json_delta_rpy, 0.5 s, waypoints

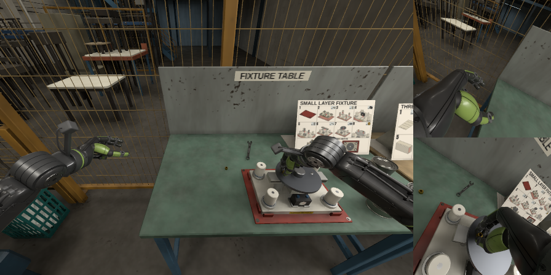R 489 -301 141, 0 0 -100, 97 -24 0, 3, tips 15 38 124, 25 55 126, 6 56 126, -10 40 58, -21 40 53. L 517 304 233, 55 -61 -57, -74 -67 1, 63, tips 15 -8 124, 24 -86 126, 6 -86 125, -10 -40 66, -21 -39 59. Base. Camera 109 0 583, 80 0 -59, 0 -100 0

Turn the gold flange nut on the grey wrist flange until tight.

{"right": {"position": {"x": 1.5, "y": 0.8, "z": 0.8}, "rotation": {"roll": -0.4, "pitch": 0.0, "yaw": -3.1}, "grip": 0.18, "thumb": {"thumb_x": 0.2, "thumb_y": -7.9, "thumb_z": 0.4}, "index": {"index_x": -0.2, "index_y": 9.1, "index_z": -0.1}, "middle": {"middle_x": 0.0, "middle_y": 8.8, "middle_z": 0.2}, "ring": {"ring_x": 0.3, "ring_y": -0.3, "ring_z": 2.3}, "little": {"little_x": 0.0, "little_y": -0.8, "little_z": 2.3}}, "left": {"position": {"x": 0.5, "y": 0.6, "z": -0.3}, "rotation": {"roll": -0.1, "pitch": 0.0, "yaw": 0.0}, "thumb": {"thumb_x": 0.1, "thumb_y": -0.3, "thumb_z": 0.0}, "index": {"index_x": 0.0, "index_y": -0.2, "index_z": 0.0}, "middle": {"middle_x": 0.0, "middle_y": 0.6, "middle_z": 0.1}, "ring": {"ring_x": -0.1, "ring_y": 0.0, "ring_z": -0.1}, "little": {"little_x": 0.5, "little_y": -0.1, "little_z": -0.2}}, "base": {"forward": -0.1, "left": -0.2, "turn_left": 0.0}}
